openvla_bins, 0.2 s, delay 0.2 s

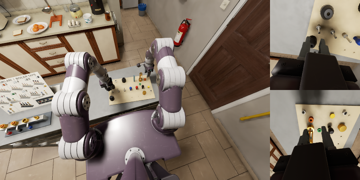R 113 -152 929, 0 47 88, 37 82 -43, 36. L -227 -13 878, 0 47 88, 96 -24 13, 27. Base. Camera 1714, 0 -46 -89

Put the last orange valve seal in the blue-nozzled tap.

126 127 136 127 137 144 99 129 126 134 128 128 128 72 128 128 128
